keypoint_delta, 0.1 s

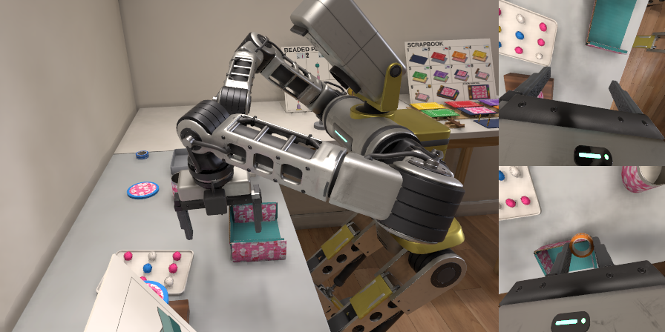R -65 419 722, -14 99 1, -6 -2 100, 40. L -55 381 527, 6 98 21, 100 -7 5, 110. Base. Camera 1321, -1 44 90, 100 3 0

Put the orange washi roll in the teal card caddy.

R529510459500500510501500487 L500500500 B500500500
